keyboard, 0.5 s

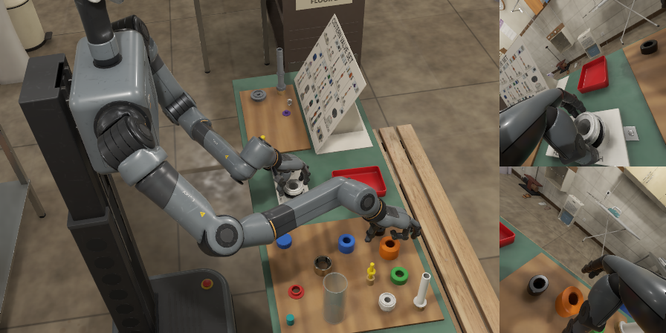R 284 1232 947, 0 100 0, 99 0 13, 96, tips 17 -13 122, 29 106 124, 6 107 124, -13 40 67. L 33 1259 1172, 0 100 0, -81 0 -59, 67, tips 17 -5 124, 27 -88 125, 6 -88 125, -13 -40 66. Base. Camera 1310, -5 70 71, 100 8 0

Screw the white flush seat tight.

L> d1 f1 e2 x22 thumb 0 -9 0 index -1 9 0 middle 0 10 0
